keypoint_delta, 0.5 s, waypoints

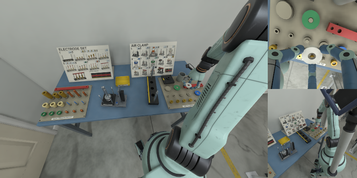R 415 531 419, 0 100 0, 100 0 -9, 38, tips 0 -28 146, 22 13 147, -24 13 146. Base. Head -24 54. Camera 1520, 0 81 58, 100 0 0

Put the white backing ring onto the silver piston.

R407425518515499491485500507t500510496i486492494m514493494 B500500500
